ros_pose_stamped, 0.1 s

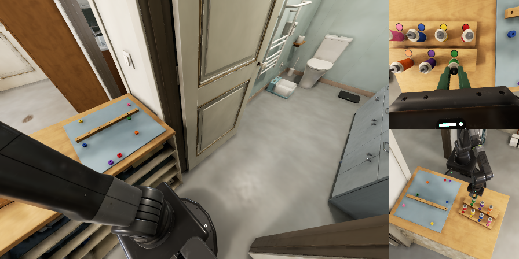R 499 260 130, 13 0 -99, -4 -100 0, 17. Base. Head -45 48. Camera -113 -54 576, 47 -47 -74, -71 -71 0
pose: {position: {x: 0.4988, y: 0.2600, z: 0.1303}, orientation: {x: 0.998, y: -0.022, z: 0.067, w: 0.001}}
gripper: {position: 0.0166}
base: {forward: 0.0000, left: 0.0000, turn_left: 0.000}
head: {pan: -0.787, tilt: 0.839}

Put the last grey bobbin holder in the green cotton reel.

pose: {position: {x: 0.4989, y: 0.2611, z: 0.1266}, orientation: {x: 0.998, y: -0.022, z: 0.067, w: 0.001}}
gripper: {position: 0.0000}
